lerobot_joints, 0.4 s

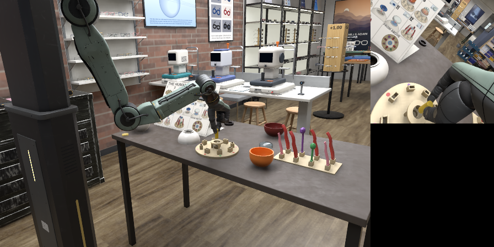R joints 38 11 102 22 -83 -35, 552 -254 910, 1 0 -100, 100 0 1, 3, tips 19 39 148, 22 69 150, 8 54 76, -14 51 68. Torso joints 716. Base. Camera -508 -893 1314, 75 59 -29, 61 -79 -4
{"j1.pos": 38.1, "j2.pos": 10.9, "j3.pos": 102.3, "j4.pos": 22.2, "j5.pos": -82.8, "j6.pos": -34.9, "grip.pos": 3, "thumb_x.pos": 19.2, "thumb_y.pos": 39.2, "thumb_z.pos": 148.0, "index_x.pos": 21.6, "index_y.pos": 68.7, "index_z.pos": 150.0, "middle_x.pos": 8.2, "middle_y.pos": 54.3, "middle_z.pos": 75.9, "ring_x.pos": -13.6, "ring_y.pos": 51.4, "ring_z.pos": 67.6, "t1.pos": 716.4, "forward.pos": 0.0, "left.pos": 0.0, "turn_left.pos": 0.0}

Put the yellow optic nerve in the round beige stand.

{"j1.pos": 38.0, "j2.pos": 10.9, "j3.pos": 101.3, "j4.pos": 22.0, "j5.pos": -82.2, "j6.pos": -35.1, "grip.pos": 0, "thumb_x.pos": 21.1, "thumb_y.pos": 51.7, "thumb_z.pos": 144.4, "index_x.pos": 23.6, "index_y.pos": 55.8, "index_z.pos": 145.9, "middle_x.pos": 8.2, "middle_y.pos": 53.9, "middle_z.pos": 76.1, "ring_x.pos": -13.5, "ring_y.pos": 51.4, "ring_z.pos": 67.5, "t1.pos": 716.4, "forward.pos": 0.0, "left.pos": 0.0, "turn_left.pos": 0.0}
